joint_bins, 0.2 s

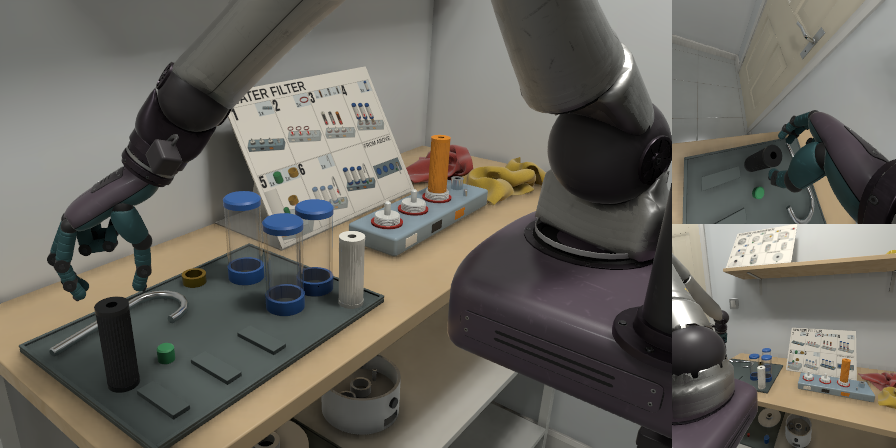R joints -72 43 -49 104 -91 -35 98, 473 344 146, -1 0 -100, 64 77 0, 49, tips 15 15 124, 24 78 125, 6 79 125, -10 41 66, -22 39 60. Torso joints 755. Base. Camera -124 648 484, 60 -70 -39, -76 -65 0

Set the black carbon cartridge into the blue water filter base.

133 135 135 129 144 131 113 130 128 128 128 128 128 128 128 128 128 128 128 128 128 128 128 128 128 128 128
